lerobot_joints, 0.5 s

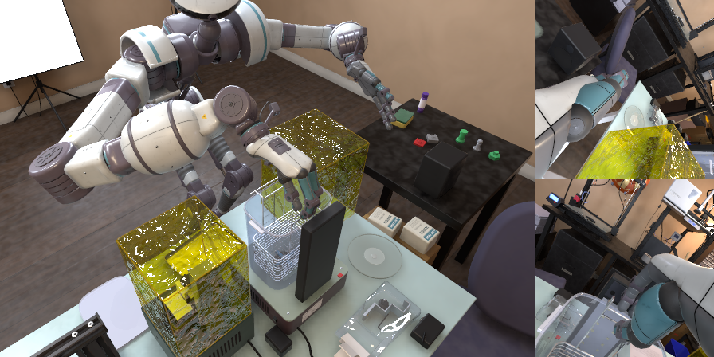R joints 117 55 -61 112 46 -75 52, 843 -243 326, 37 0 -93, 93 1 37, 16, tips 22 40 153, 30 76 155, 6 76 155. L joints 49 74 -1 138 71 -53 126, 629 221 288, 33 -91 -25, -77 -41 49, 35, tips 72 -128 91, 38 -177 120, 6 -189 125. Torso joints 287. Camera 1220 -683 934, -55 49 -68, 66 75 1
{"right_j1.pos": 116.8, "right_j2.pos": 55.1, "right_j3.pos": -61.2, "right_j4.pos": 112.1, "right_j5.pos": 46.3, "right_j6.pos": -75.4, "right_j7.pos": 52.3, "right_grip.pos": 13, "right_thumb_x.pos": 21.7, "right_thumb_y.pos": 40.0, "right_thumb_z.pos": 153.3, "right_index_x.pos": 29.5, "right_index_y.pos": 76.5, "right_index_z.pos": 154.5, "right_middle_x.pos": 5.9, "right_middle_y.pos": 76.1, "right_middle_z.pos": 154.6, "left_j1.pos": 49.3, "left_j2.pos": 73.7, "left_j3.pos": -0.9, "left_j4.pos": 138.4, "left_j5.pos": 70.7, "left_j6.pos": -52.8, "left_j7.pos": 125.7, "left_grip.pos": 30, "left_thumb_x.pos": 72.1, "left_thumb_y.pos": -127.7, "left_thumb_z.pos": 91.4, "left_index_x.pos": 37.7, "left_index_y.pos": -177.2, "left_index_z.pos": 119.6, "left_middle_x.pos": 6.2, "left_middle_y.pos": -189.2, "left_middle_z.pos": 125.4, "t1.pos": 286.8}

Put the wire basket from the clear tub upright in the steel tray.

{"right_j1.pos": 115.8, "right_j2.pos": 55.8, "right_j3.pos": -62.3, "right_j4.pos": 112.8, "right_j5.pos": 45.0, "right_j6.pos": -74.0, "right_j7.pos": 53.5, "right_grip.pos": 13, "right_thumb_x.pos": 21.4, "right_thumb_y.pos": 40.1, "right_thumb_z.pos": 153.8, "right_index_x.pos": 30.3, "right_index_y.pos": 76.3, "right_index_z.pos": 155.1, "right_middle_x.pos": 5.8, "right_middle_y.pos": 76.5, "right_middle_z.pos": 154.6, "left_j1.pos": 49.3, "left_j2.pos": 73.7, "left_j3.pos": -0.9, "left_j4.pos": 138.3, "left_j5.pos": 70.6, "left_j6.pos": -52.8, "left_j7.pos": 125.7, "left_grip.pos": 29, "left_thumb_x.pos": 72.2, "left_thumb_y.pos": -127.6, "left_thumb_z.pos": 91.4, "left_index_x.pos": 37.7, "left_index_y.pos": -177.3, "left_index_z.pos": 119.5, "left_middle_x.pos": 6.2, "left_middle_y.pos": -189.2, "left_middle_z.pos": 125.4, "t1.pos": 287.2}
